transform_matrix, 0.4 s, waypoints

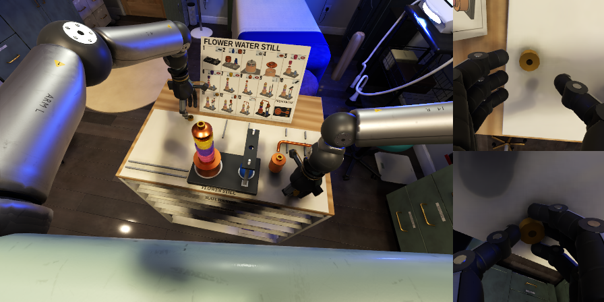R 367 -222 890, 0 0 -100, 43 -90 0, 21, tips 0 -16 143, 23 9 144, 0 22 147, -23 9 144. L 691 190 934, 0 0 -100, -100 8 0, 48, tips 0 37 145, 23 -28 147, 0 -29 147, -23 -29 147. Base. Head 3 58. Camera 125 3 1515, 53 2 -85, 5 -100 0
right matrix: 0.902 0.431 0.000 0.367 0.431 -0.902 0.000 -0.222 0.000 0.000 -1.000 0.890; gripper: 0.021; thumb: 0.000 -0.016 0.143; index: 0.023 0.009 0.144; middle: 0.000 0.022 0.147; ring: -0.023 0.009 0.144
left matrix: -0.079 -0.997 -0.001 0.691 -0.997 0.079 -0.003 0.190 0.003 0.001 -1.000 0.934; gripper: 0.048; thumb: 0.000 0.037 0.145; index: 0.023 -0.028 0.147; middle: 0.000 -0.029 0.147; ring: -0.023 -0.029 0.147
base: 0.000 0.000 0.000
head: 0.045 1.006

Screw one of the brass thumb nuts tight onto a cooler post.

right matrix: 0.857 0.515 0.012 0.386 0.515 -0.857 -0.002 -0.209 0.009 0.007 -1.000 0.931; gripper: 0.006; thumb: 0.000 -0.006 0.140; index: 0.023 0.007 0.144; middle: 0.000 0.004 0.142; ring: -0.023 0.008 0.144
left matrix: -0.079 -0.997 -0.001 0.692 -0.997 0.079 -0.003 0.190 0.003 0.001 -1.000 0.934; gripper: 0.042; thumb: 0.000 0.031 0.145; index: 0.023 -0.027 0.146; middle: 0.000 -0.027 0.146; ring: -0.023 -0.028 0.147
